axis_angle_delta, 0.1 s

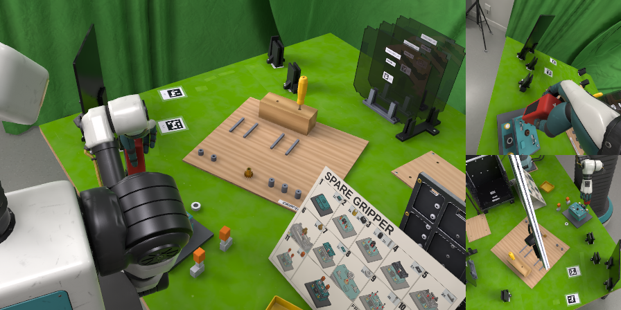R 500 -264 276, -1 0 -100, 95 -30 -1, 36, tips 14 22 124, 21 72 126, 4 74 126, -12 62 121, -28 67 109. Base. Camera -435 -99 1088, 69 -31 -66, -39 -92 3

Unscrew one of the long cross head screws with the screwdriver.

position: 0.1 0.0 0.2; rotation: -0.30 -0.95 -0.07 0.2; gripper: 2.1; thumb: 0.5 3.9 -1.5; index: -0.1 -2.4 -0.8; middle: 0.0 -1.5 -0.5; ring: 0.0 0.0 0.0; little: 0.0 0.0 0.0
base: 0.0 0.0 0.0
